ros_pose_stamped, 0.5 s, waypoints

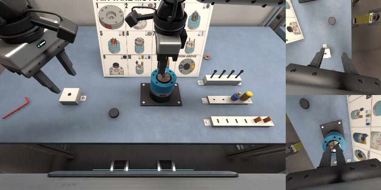R 393 -56 155, 0 0 -100, 100 -1 0, 14. L 313 199 192, 0 0 -100, -93 36 0, 50. Base. Head 0 57. Camera 110 0 437, 54 0 -84, 0 -100 0
right_pose: {position: {x: 0.3929, y: -0.0563, z: 0.1552}, orientation: {x: -0.711, y: -0.703, z: 0.000, w: 0.002}}
right_gripper: {position: 0.0143}
left_pose: {position: {x: 0.3132, y: 0.1993, z: 0.1923}, orientation: {x: 0.565, y: -0.825, z: 0.000, w: 0.001}}
left_gripper: {position: 0.0501}
base: {forward: 0.0000, left: 0.0000, turn_left: 0.000}
head: {pan: 0.000, tilt: 1.000}

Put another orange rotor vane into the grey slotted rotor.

right_pose: {position: {x: 0.3464, y: -0.1818, z: 0.1597}, orientation: {x: -0.886, y: -0.464, z: 0.000, w: 0.002}}
right_gripper: {position: 0.0128}
left_pose: {position: {x: 0.3132, y: 0.1994, z: 0.1926}, orientation: {x: 0.565, y: -0.825, z: 0.000, w: 0.001}}
base: {forward: 0.0001, left: 0.0001, turn_left: 0.000}
head: {pan: 0.000, tilt: 0.998}
